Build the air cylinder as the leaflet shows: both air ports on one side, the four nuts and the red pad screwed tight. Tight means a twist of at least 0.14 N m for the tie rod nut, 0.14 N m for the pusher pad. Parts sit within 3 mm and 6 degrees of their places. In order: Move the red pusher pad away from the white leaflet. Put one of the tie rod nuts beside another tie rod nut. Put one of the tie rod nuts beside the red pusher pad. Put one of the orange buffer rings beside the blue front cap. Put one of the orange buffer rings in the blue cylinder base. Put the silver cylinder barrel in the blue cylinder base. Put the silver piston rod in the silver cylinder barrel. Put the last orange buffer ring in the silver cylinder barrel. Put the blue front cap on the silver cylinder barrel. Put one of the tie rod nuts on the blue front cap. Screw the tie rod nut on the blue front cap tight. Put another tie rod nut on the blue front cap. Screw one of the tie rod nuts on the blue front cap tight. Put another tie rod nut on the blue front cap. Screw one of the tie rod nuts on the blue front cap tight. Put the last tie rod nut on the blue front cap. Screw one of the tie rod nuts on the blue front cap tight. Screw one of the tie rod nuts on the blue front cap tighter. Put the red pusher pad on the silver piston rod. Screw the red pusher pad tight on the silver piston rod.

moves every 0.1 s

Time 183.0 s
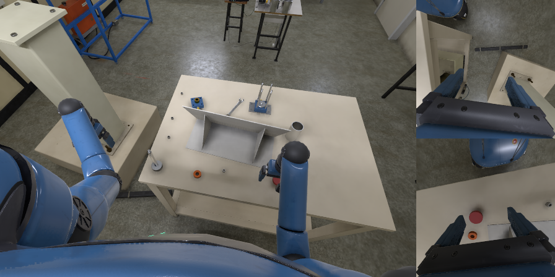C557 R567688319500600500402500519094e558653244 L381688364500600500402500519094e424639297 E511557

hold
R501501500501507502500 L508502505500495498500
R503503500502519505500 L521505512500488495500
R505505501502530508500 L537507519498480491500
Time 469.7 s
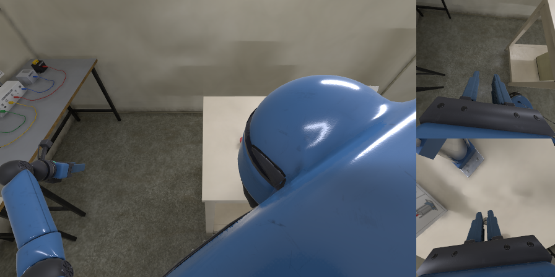C552 R594692394500600501446500416012e555640324 L372670347509582556599500484031e415627251 E452552

R543469462500501500500
R547470466499502500500
R550471471
R548477482
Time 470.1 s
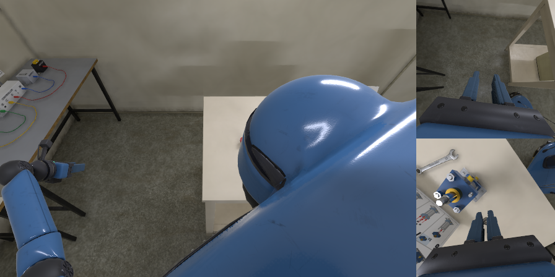C552 R618676377500600501444501417012e565638320 L372670347509582556599500484031e416627252 E452552

R541485492500501500500
R526498498
R510508500
R502508501
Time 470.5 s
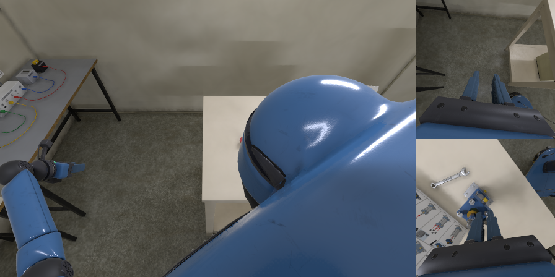C552 R629675375500600500443500418012e572633321 L371670347509582556599500484031e415627251 E452552

R499504500
hold
hold
hold
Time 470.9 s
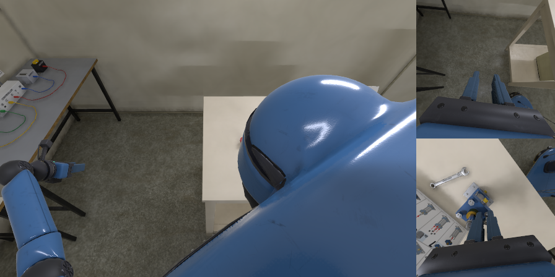C552 R630676375500600501443501418012e572633321 L372670347509582556599500484031e416627251 E452552

R502502498
R503504496
R502503497
hold
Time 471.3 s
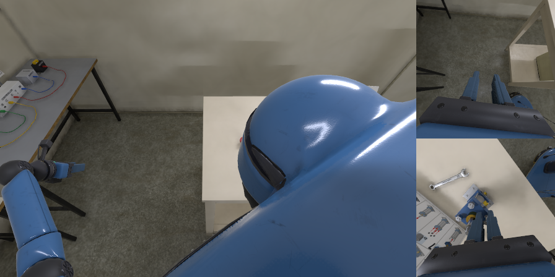C552 R630677374500600501443501418012e572633320 L372670347509582556599500484031e416627251 E452552

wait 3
R500500500
R500501501
R500505500
R500507500
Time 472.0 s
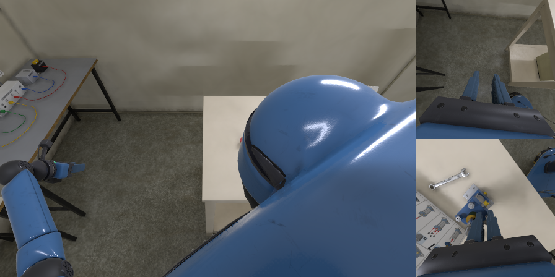C552 R630678374500600501443501418012e572633320 L372670347509582556599500484031e416627251 E452552

R500505500
R500502500
hold
hold
R500500500
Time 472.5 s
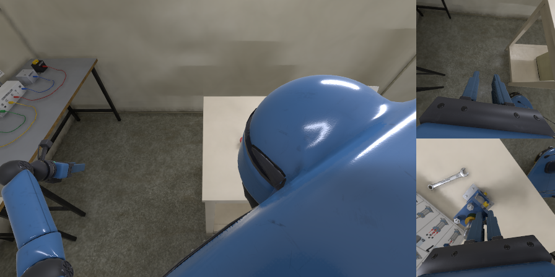C552 R630680374500600501443501418012e572633320 L372670347509582556599500484031e416627251 E452552

R500501499500504500500
R499501498500523500500
R497501497500543500500
R496501497500552500500
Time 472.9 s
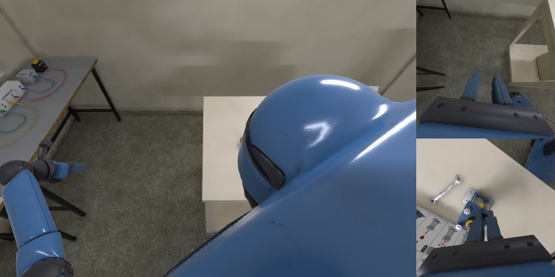C552 R630680373500600501418501442012e572634320 L372670347509582556599500484031e416627251 E452552

R496501498500553500500
R496501499500553501500
R495501499500554501500
R495501500500554500500
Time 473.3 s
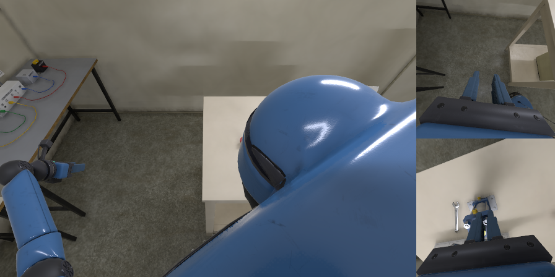C552 R628680373501600500402501521012e570635319 L372670347509582556599500484031e416628251 E452552

R496501501500553501500
R496500502500554501500
R497500503500554500500
R498501504500553501500
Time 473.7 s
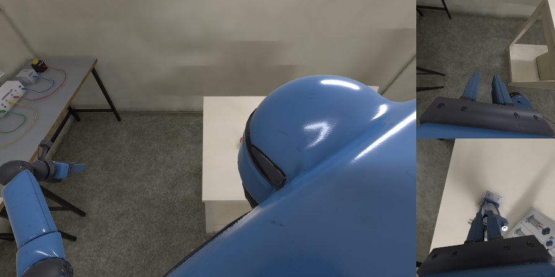C552 R626680374501600500449500586012e569636319 L372670347509582556599500484031e416627251 E452552

R499501504500553501500
R500501504500554500500
R501501504500554500500
R502501504500554500500
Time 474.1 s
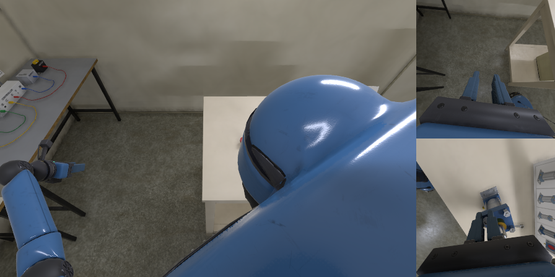C552 R626680376500600500529500596012e570634321 L372670347509582556599500484031e416627251 E452552

R502501503500550500500
R502501502500530500500
R501501501500510500500
hold
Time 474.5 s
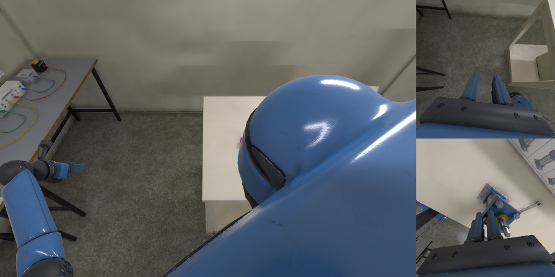C552 R627680377500600500570500571012e571634322 L372670347509582556599500484031e416627252 E452552

hold
R500501500500499500514
R500501500500499500506
hold
hold
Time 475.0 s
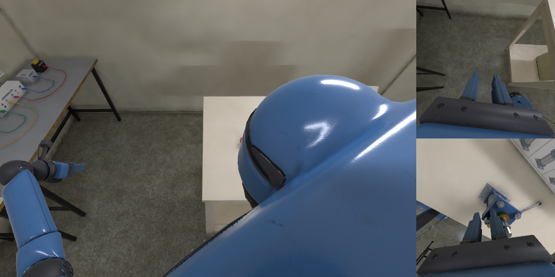C552 R627680377500600499570501571022e571634322 L372670347509582556599500484031e416627252 E452552

hold
hold
R500499501500498500500
R495498503501487500500
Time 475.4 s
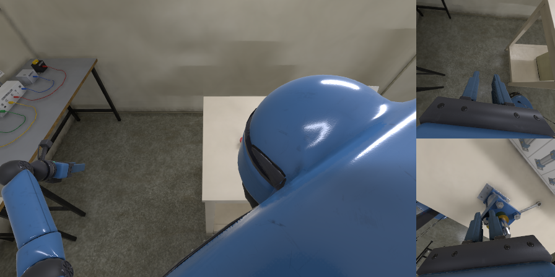C552 R627680377500600499570501572018e570634322 L372670347509582556599500484031e416627251 E452552

R489498505501474500500
R488498500500459500500
R491500493500447500500
R496500489500443500500
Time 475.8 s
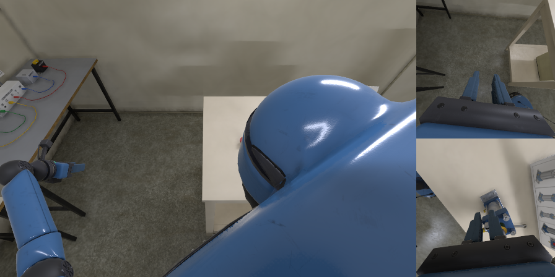C552 R622680377500600500517500598018e568636320 L372670347509582556599500484031e416627251 E452552

R500500486500442500500
R504500486500442500500
R507500488500442500500
R509500491500442500500
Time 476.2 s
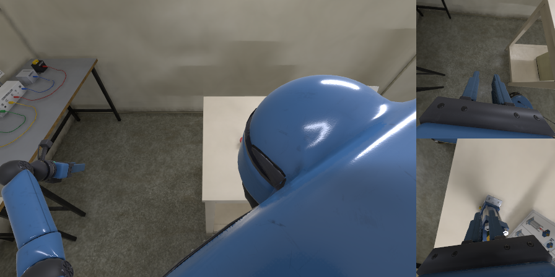C552 R623680371500600500434500575018e567638317 L372670347509582556599500484031e416627252 E452552

R510500493500442500500
R512500495499442500500
R513500498499442500500
R512499503500442500500
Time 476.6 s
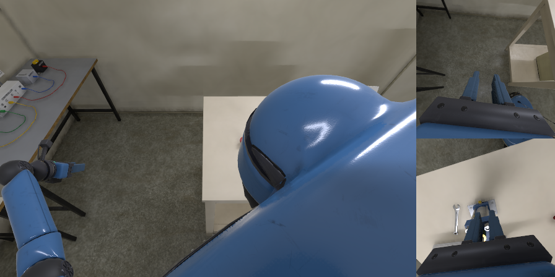C552 R629680369500600500400500495018e570636317 L372670347509582556599500484031e416627251 E452552

R510499507501444500500
R503500510500455500500
R497500512500468499500
R495500508500482499500
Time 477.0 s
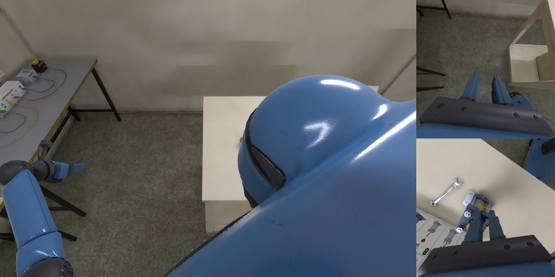C552 R630680373500600500423500436018e572634320 L372670347509582556599500484031e415627252 E452552

hold
hold
hold
R501500500500500500482
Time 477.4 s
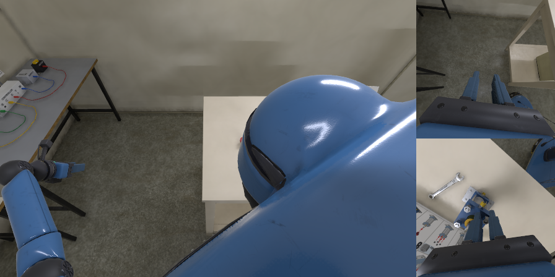C552 R630680374500600500430500429018e572634320 L372670347509582556599500484031e416627251 E452552

hold
hold
hold
hold
hold
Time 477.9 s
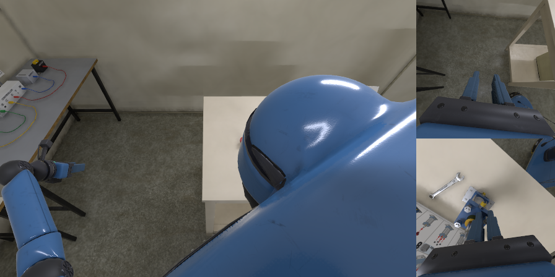C552 R630680374500600500430500429012e572634320 L372670347509582556599500484031e416627251 E452552

R500500499500504500500
R499500499500525500500
R497500498500547500500
R496500498500556500500
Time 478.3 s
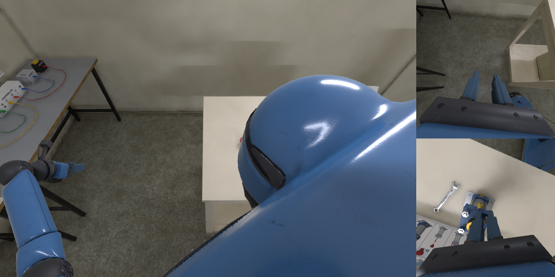C552 R629680374500600500409500460012e571634320 L372670347509582556599500484031e416627251 E452552

R496500499500558500500
R496500500500558500500
R496500501501558500500
R496500502501558500500
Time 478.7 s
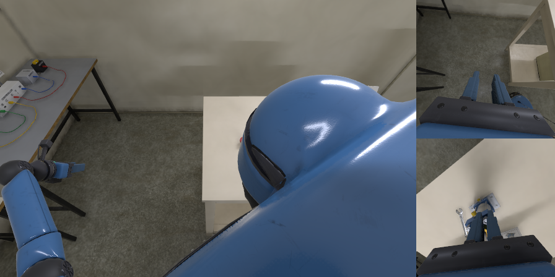C552 R627680374501600500411501546012e570635319 L372670347509582556599500484031e416627251 E452552

R496500503500558500500
R497500503500558501500
R498500504501558501500
R499500505500559500500
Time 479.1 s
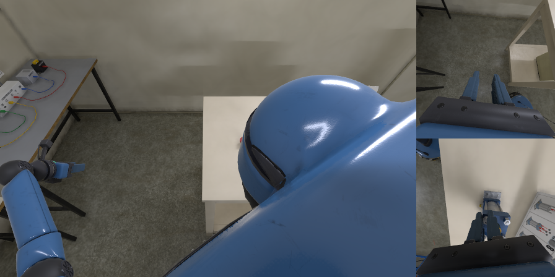C552 R626680375500600500481500598012e570635320 L372670347509582556599500484031e416627251 E452552

R499500505500558500500
R500500505501558500500
R501500504501554500500
R500500503501533500500
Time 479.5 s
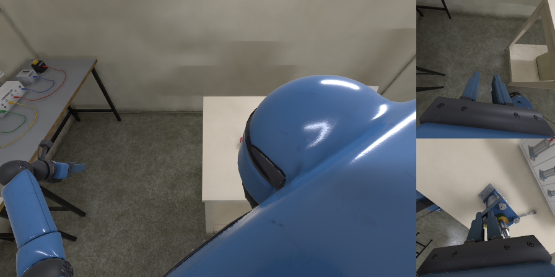C552 R627680377500600499556501583012e570634322 L372670347509582556599500484031e415627252 E452552

hold
hold
R499500501500500500500
hold
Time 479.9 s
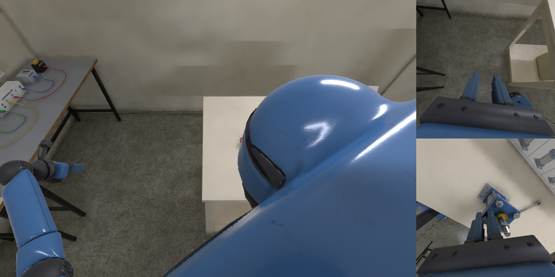C552 R627680377500600499571501571012e570634322 L372670347509582556599500484031e415628252 E452552

hold
R499499501501499500515
R499499501501499500506
hold
hold
